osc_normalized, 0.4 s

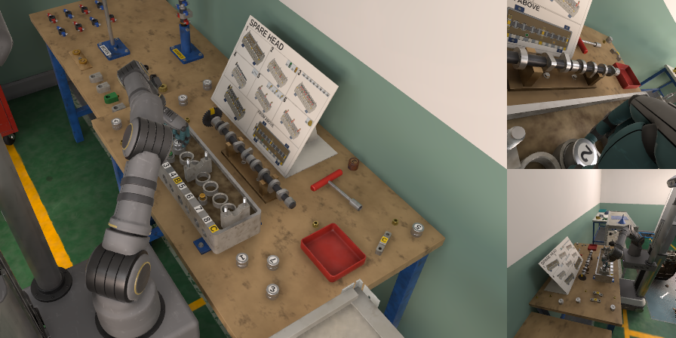R 371 365 114, 0 0 -100, 50 -87 0, 14, tips 12 21 104, 13 57 105, 6 38 53. Base. Camera -53 -627 1101, 39 58 -72, 84 -55 2

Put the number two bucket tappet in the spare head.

[0.000, 0.000, 0.000, 0.000, 0.000, 0.000, 0.53, -0.009, -0.125, 0.027, -0.013, 0.125, 0.033, 0.000, 0.000, 0.000, 0.000, 0.000, 0.000]
